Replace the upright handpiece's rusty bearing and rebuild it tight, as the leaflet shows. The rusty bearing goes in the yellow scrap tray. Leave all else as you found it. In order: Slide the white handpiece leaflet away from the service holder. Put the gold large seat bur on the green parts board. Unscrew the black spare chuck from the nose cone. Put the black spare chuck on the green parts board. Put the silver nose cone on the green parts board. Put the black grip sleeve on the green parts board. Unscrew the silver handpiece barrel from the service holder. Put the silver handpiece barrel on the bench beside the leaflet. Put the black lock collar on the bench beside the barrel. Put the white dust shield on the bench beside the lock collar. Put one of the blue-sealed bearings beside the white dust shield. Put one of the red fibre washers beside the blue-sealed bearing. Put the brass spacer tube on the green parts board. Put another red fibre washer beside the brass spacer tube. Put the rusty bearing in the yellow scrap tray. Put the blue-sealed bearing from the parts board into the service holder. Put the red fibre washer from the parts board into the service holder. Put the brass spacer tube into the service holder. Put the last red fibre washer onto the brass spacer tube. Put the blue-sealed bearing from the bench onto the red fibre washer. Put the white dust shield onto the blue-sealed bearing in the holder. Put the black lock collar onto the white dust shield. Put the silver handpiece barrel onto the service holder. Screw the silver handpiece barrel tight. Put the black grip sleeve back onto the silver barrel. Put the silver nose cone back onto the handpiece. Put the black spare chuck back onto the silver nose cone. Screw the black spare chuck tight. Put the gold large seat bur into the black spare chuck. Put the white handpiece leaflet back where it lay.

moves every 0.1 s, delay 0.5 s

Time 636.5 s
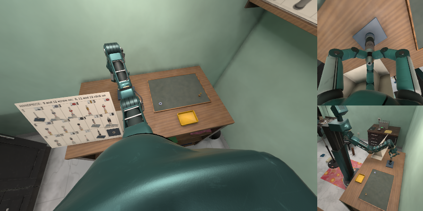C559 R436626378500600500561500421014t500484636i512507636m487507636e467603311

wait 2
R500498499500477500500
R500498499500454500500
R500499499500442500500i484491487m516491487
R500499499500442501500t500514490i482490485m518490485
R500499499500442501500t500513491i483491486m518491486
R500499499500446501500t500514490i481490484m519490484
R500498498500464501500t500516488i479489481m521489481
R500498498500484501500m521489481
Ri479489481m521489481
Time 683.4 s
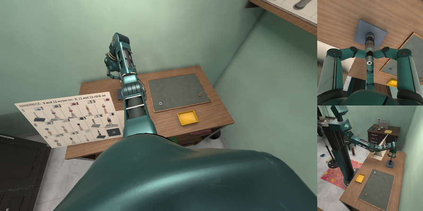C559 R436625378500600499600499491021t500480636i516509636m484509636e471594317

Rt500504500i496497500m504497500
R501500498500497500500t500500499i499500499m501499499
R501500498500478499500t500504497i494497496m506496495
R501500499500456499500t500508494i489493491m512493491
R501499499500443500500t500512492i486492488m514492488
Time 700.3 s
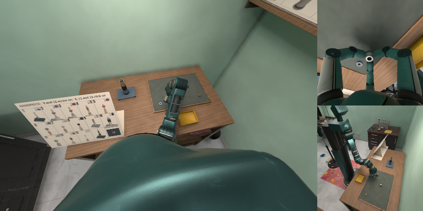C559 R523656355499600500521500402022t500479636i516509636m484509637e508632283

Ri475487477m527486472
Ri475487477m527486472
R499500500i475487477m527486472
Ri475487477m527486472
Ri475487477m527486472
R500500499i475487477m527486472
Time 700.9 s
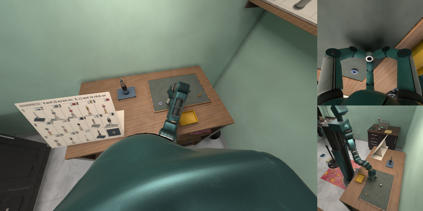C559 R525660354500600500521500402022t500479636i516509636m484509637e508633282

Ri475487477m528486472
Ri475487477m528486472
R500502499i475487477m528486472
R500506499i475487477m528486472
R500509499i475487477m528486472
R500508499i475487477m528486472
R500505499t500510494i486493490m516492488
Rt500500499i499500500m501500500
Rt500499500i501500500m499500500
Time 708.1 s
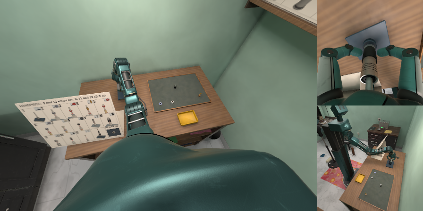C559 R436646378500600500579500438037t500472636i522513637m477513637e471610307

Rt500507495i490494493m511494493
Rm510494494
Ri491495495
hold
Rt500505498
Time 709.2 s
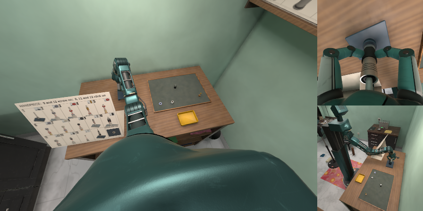C559 R436646378500600500579500438028t500476635i518511636m481511635e471610307

R500467499
R500467499
R500466499
R501467498
R502468498
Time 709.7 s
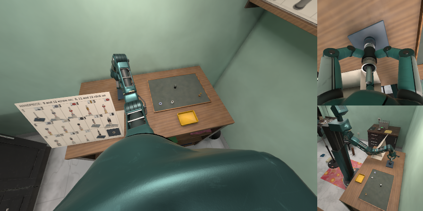C559 R436637378500600500579500438028t500476635i518510636m481511635e470606310

R505471499
R514480499
R526492498
R538505498
R547514498
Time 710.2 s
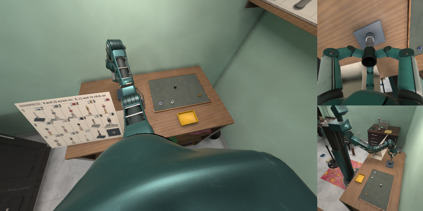C559 R436620378500600500579500438028t500476635i518510636m481511635e468598314

R551522497500501500500
R552526497
R550527497
R550527498
R551528497
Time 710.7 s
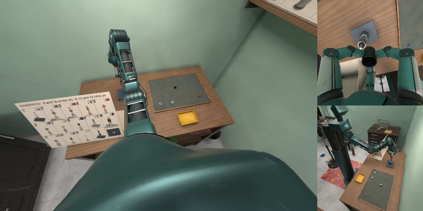C559 R448615377500600500579500438028t500476635i518510636m481511635e477600316

R551528497
R551527497
R550527498t500506497m509493495
R550528497m509493495
R550527498m509493495
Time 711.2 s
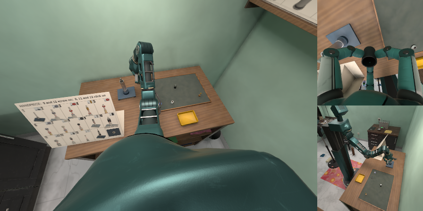C559 R474628376500600500578500438028t500476635i518510636m481511635e492610311

R545527497m509493494
R537525498500501499500m509493494
R523523498m509493494
R510519499m509493494
R502512499m509493494
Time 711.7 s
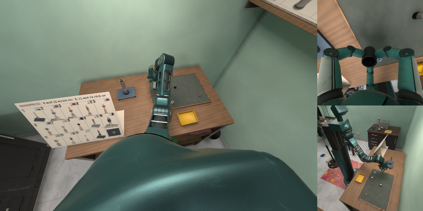C559 R500643375500600500578500438028t500476635i518510636m481511636e506616305

R500505499m509493494
Rm509493494
Rm509493494
R500499499m509493494
Rm509493494
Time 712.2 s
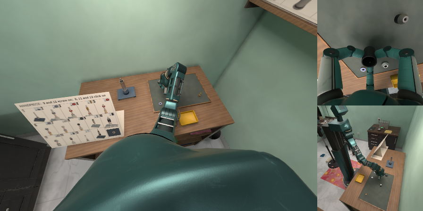C559 R513654375500600500578500437028t500476635i518510636m481511636e510617303

Rm509493494
R499499499m509493494
Rm509493494
R500499499m509493494
Rm509493494
Rm509493494
R500502499500500501500m509493494
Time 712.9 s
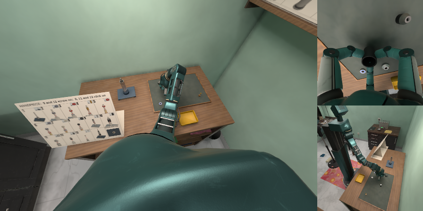C559 R513655375500600500578500437028t500476635i518510636m481511636e510617303

R500507499500500502500m509493494
R501510499499500502500m509493494
R501509499m509493494
R500505499t500503499i496497498m505496498
Rt500499500i499500500m501500500
Ri501500500m499500500
Rt500499499i501501499m499501499
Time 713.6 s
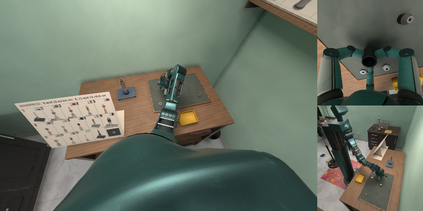C559 R513657375499600499578501437028t500476635i518510636m481511636e510618302

Rt500498499i502501499m498501499
Rt500497500i502501500
Rt500494501i507504500m494504500
Rt500496501
Ri505503501
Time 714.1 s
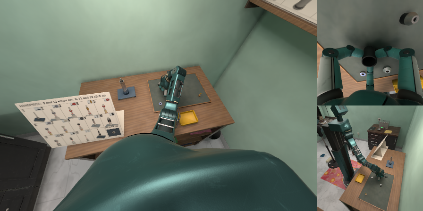C559 R513659375498600499578501437032t500474635i520511636m479512636e510618302

hold
hold
hold
R500489499
R497477499t500502501i498499500m502499501
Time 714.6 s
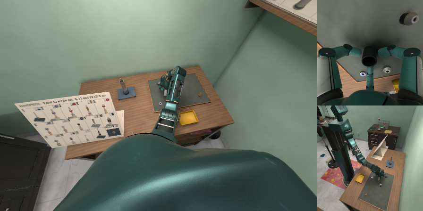C559 R513659375498600499578501437045t500469636i526515636m473515636e510618302

R485467500501501500500t500500501i498499499m502499500
R472465500500502500500t500503499i494497497m505497498
R459467500500503500500t500502499i498499499m502499499
R451470500500503500500t500501500i500500501m500500501
R448473501500504500500
R447473501500504500500
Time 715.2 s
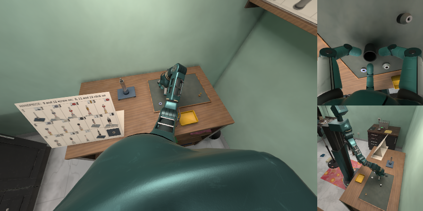C559 R510651375498600500577501436044t500469637i526515636m474515637e509616304

R448473500500504500500
R448472500500504500500
R448472501500504500500
R447473501500504500500
R447476501500504500500
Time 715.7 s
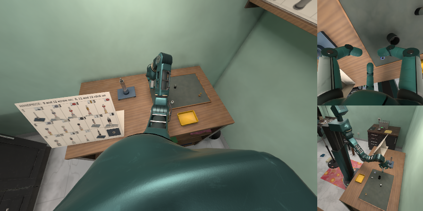C559 R486635376499600500573501432041t500471636i524514636m475514637e497614308

R446479500500504500500
R447486500501504500500
R449493500501503500500
R461499500501502500500
R474501500500502500500
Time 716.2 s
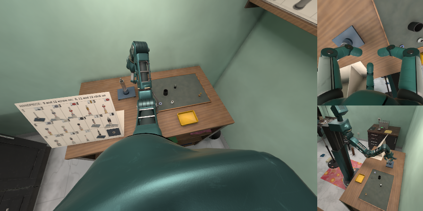C559 R459622377499600500568500427041t500471636i524514636m475514637e481605313

R488501500
R496500499
R500500499501500500500
hold
hold
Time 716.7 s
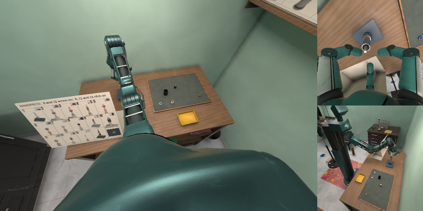C559 R437618378500600500564500423041t500471636i524514636m475514637e468599313

hold
hold
R502500499
hold
hold
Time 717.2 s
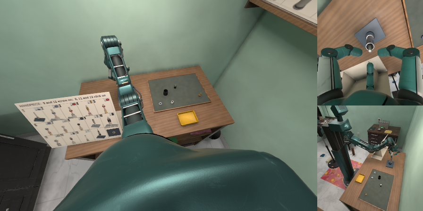C559 R436618378500600500564500423041t500471636i524514636m475514637e467599313

hold
R501510498
R501521498
R500535498
R500543499
R500546499
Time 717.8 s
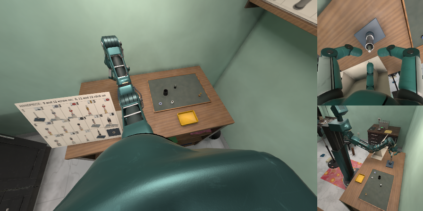C559 R436619378500600500564500423041t500471636i524514636m475514637e467599313

R501541499
R501530499
R501520499
R500509499500503500500
R500504498500505500500
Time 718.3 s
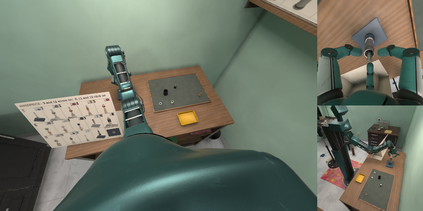C559 R436634378500600500564500423041t500471636i524514636m475514637e469607308

hold
R500499499
R501499500500501500500
Rt500505500i496498500m505497500
hold
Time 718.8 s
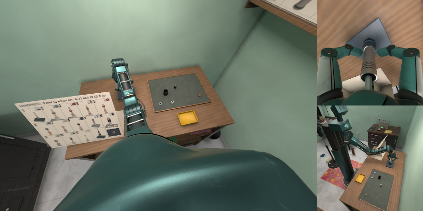C559 R436645378500600500562500421041t500471636i524514636m475514637e469611306

Rt500504500i496497500m505497500
Rt500503500i496497500m505497500
Rt500503500i496498500m505497500
Rt500503500i496497500m502499500
R500500499t500499500i496497500m500500499
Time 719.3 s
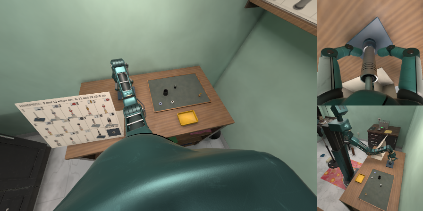C559 R436645378500600500560500420036t500474636i523513637m478513637e469611306

Ri496497500
Rt500503498i497498498m506497497
Rt500508496i491495493m512493493
Ri492495494m511494494
Rt500508496i491495493m511493493
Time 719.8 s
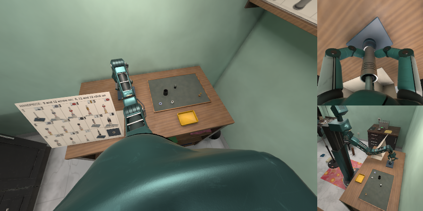C559 R436645378500600500560500420025t500478637i517510637m482510638e469611306

Rt500509495i489494492m513493491
R500499499500487500500i488493491m514492491
R500499499500465500500
R501499499500448500500t500510494i487492490m515492490
R500500499500442501500t500512493i485491489m516491489
R500500499500445501500t500513492i484490487m517490487
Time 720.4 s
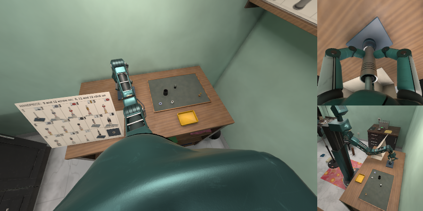C559 R436646378500600500560500420022t500479636i515509636m483510636e469611306

R500499498500451501500i485491488m516491488
R500500498500456500500t500513491i483490486m518490486
R500499498500469500500t500514491
R500499497
R500499497500497500500
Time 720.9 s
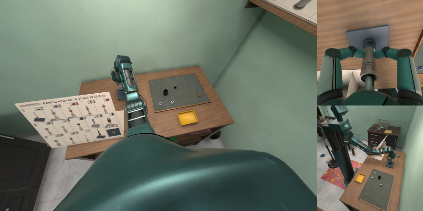C559 R436645378500600500598500479022t500478636i515509636m484509636e472602313

hold
hold
R500499497500501500500t500512492i484491488m517491487
Rt500506497i492495495m508496495
R500499497500502500500t500499500i499500500m501500500
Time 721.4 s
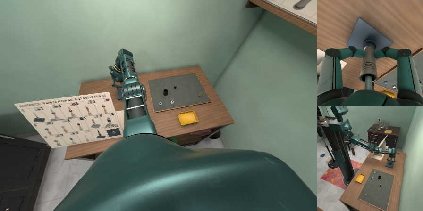C559 R436645378500600500595500531022t500478636i515509636m484509636e471589319

R501500497501505500500i501500500m499500500
R501500497501520500500t500498500i501501500m498501500
R501500498500537499500t500498499i502501499
R500500498500549499500t500496499i503502499m497502499
R500500498500554500500t500497500m497502500
R500500498501556500500t500499500i503502500m497502500
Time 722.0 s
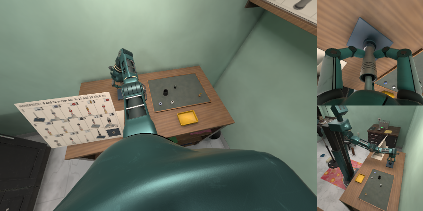C559 R436645378500600499595501530024t500477637i516509637m483510637e472590319

R500500499501557500500t500503500i500500501m500500501
R500500499501543500500t500507500i496498500m504498500
R500500499501522500500
R500500499500507500500t500501501i496497500m505497500
Rt500498500i496498500m501500500
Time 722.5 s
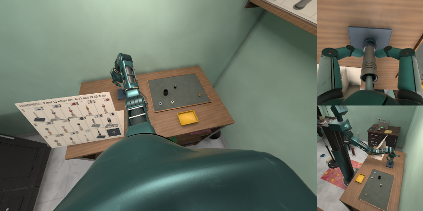C559 R436645378500600499591500459032t500473636i520511636m480512636e471608309

R501500499500486500500t500502498i496498497m504498497
R501500499500463499500t500508495i491495493m510494492
R500500499500447500500t500512493i487492490m515491489
R500499499500442501500i487492490
R501499499500445501500t500512493i486491489m515491489
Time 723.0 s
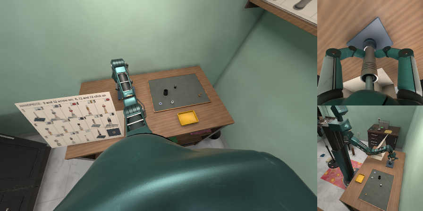C559 R436645378500600500560500420025t500478637i517510637m482510637e469611306

R501499498500452501500m515491489
R501499498500458500500t500510494i488492491m513492491
R501499498500472500500t500504498i494497497m506496497
Rt500499500i500500501m500500501
R501499497i501500500m499501500
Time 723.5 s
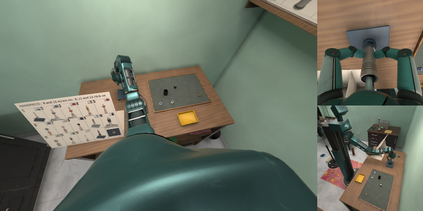C559 R436646378500600500598500481023t500479636i516509635m484510636e472601313

R501499497500502500500t500498499i501501499m498501499
R501500498500516500500t500498500i501501499m498501499
R501500499500533500500t500497500i501501499m498501500
R501500498500546500500t500498500
R500499498501553500500t500501500i503502500m498501500
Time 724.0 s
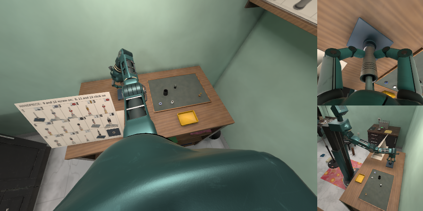C559 R436645378500600500595500530025t500477636i517510636m483510637e471590319

R499500498501556500500t500501501
R499500498500557500500i502501501
R499500499500547500500t500505501i497498501m504498501
R499499499501526500500m504498501
R500500499501509500500t500505500i496498500m504498500
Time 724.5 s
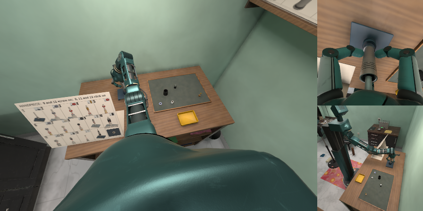C559 R436645378500600500598500482030t500474636i519511635m481511636e472605311

R501500499500502500500t500499499i496498500m500500499
R502500499500490500500i498499500
R501500498500468500500t500505497i495497497m507496496
R501500499500450500500t500510495i490494493m513493493
R500500499500442500500t500514492i485491488m516490489
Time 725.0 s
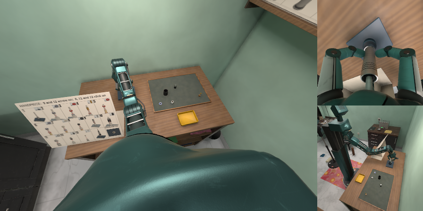C559 R436645378500600500561500420026t500479637i518511636m482511637e469611305

R501499499500444500500
R500499499500451501500m515491489
R500499498500456501500i486492489m515491490
R501499498500469500500t500506497i493496496m507495496
Rt500499500i499500500m501500500
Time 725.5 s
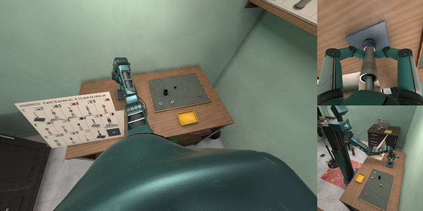C559 R436645378500600500590500457022t500479636i516509636m484509635e472606311

Ri501500500m499500500
Rt500498500i501501500m498501500
Rt500498500i502501500m498501500
R500500498t500497499i502501499m497502499
Ri502501499
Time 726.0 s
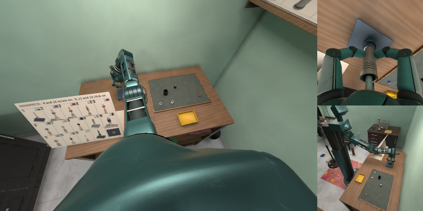C559 R436645378500600500596500529023t500479636i516509636m484509636e471590319

Rt500499500m499501500
Rt500501500i502501500m499501500
R500499498m499501501
hold
hold
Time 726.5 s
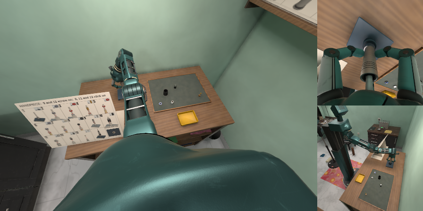C559 R436645378500600500596500529030t500475636i519511636m481511635e471590319

R501499498500503500500
R501499498500518500500
R501500498500536500500
R500501498500548500500
R500500498500553500500
R500499498501556501500
R500500498501557500500t500501500
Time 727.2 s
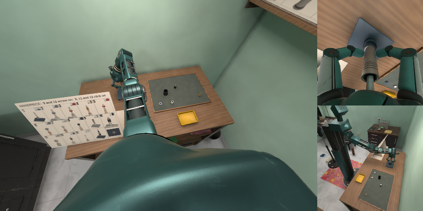C559 R436645378500600500597500526032t500475636i521512636m479512636e472594317

R499500499501543500500t500505500i496498500m504498500
R499500499500522500500
Rt500499500m504498500
R501500499500501500500t500498500i496498500m504498500
R501500498500486500500t500500499i499500500m501500500
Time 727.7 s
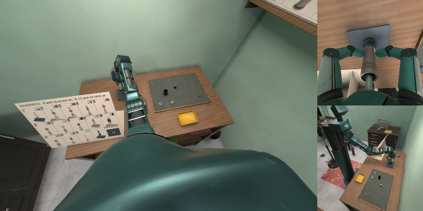C559 R436645378500600500581500441032t500475636i521512636m479512636e471610307

R501500498500464500500t500506497i493496495m507496495
R501500499500447500500t500510495i489493492m511494492
R500500500500442500500t500511494i488493491m512493491
R500499499500445501500t500511494i487492491m512493492
R500499499500451501500t500512493i485491489m514492490
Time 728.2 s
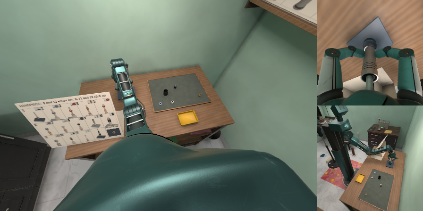C559 R436645378500600500561500421026t500476636i517510636m483510637e470611306

R500499499500457500500t500510494i488493491m511494492
R499499498500472500500t500504498i495497497m505497497
Rt500499500i501500500m499500500
Rt500498500
R500499498500504500500t500498500i501501500m498501500
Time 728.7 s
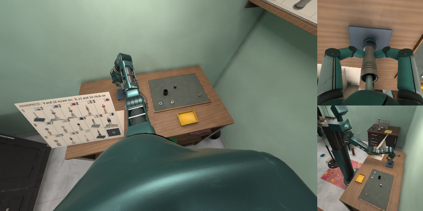C559 R436645378500600500600500498023t500478636i516510635m485509635e472598315

R500500498500519500500t500497500i502501500m498501500
R501500499501535500500t500499500
R501500498501547500500m499501499
R500500498500553500500i501501500m498501500
R500500498500556500500m498501500
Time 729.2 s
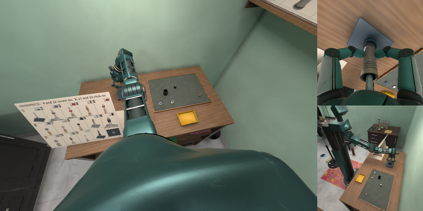C559 R436645378500600500595500531026t500477636i518510636m483510636e471590319

R500500499500557500500i502501500m498501501
R500500499501545500500t500505501i496498501m503498501
R499500499501524500500
R500500498500508500500t500505500
Rt500499500i499500500m504498500
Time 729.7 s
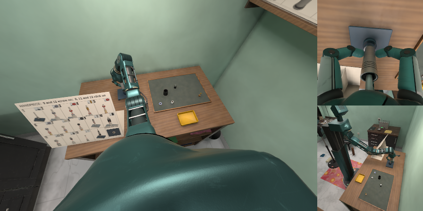C559 R436645378500600499592500461030t500475636i520512636m481511635e471608309

R501500498500488499500t500504497i494496495m506497496
R501500498500466499500t500509494i487493491m511493492
R501500499500449500500t500510494i487493491m511494492
R501499499500442501500t500511494i487492491m511493492
R501499499500444501500t500511493i486492490m513492491
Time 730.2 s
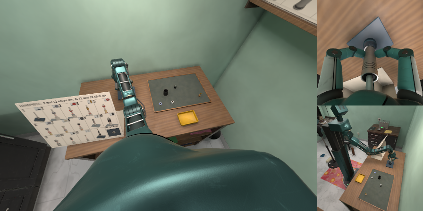C559 R436645378499600500560500420025t500479637i518510637m482510637e469611305

R500499499500450501500t500513492i484491488m514492489
R500499499500456500500t500511493i486492490m512493491
R500499498500470500500t500505498i494496497m506497497
Rt500499500i500500501m500500501
Ri501501500m499501500
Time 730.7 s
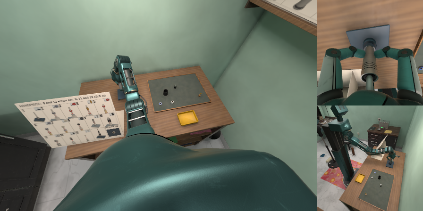C559 R436645378500600500598500479022t500479636i517510636m484509635e472602313

R500500498500503500500t500498500m498501500
R501500498500517500500t500498500i502501499m498501499
R501500498500534500500t500497499i502501499m498501499
R501500498500546500500t500498500
R500499498500552500500i502501500m497501500
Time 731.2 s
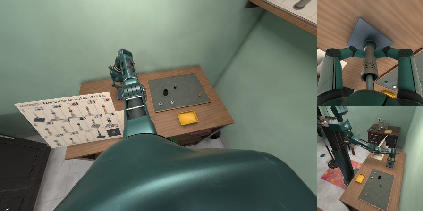C559 R436645378500600500595500531024t500478636i518510637m483510636e471590319

R500499498501556500500m498501501
R499500498501557500500m498501501
R499500499501547500500t500506500i496498501m503498501
R499500499500527500500
R500500499500510500500t500505500i496498500m504498500
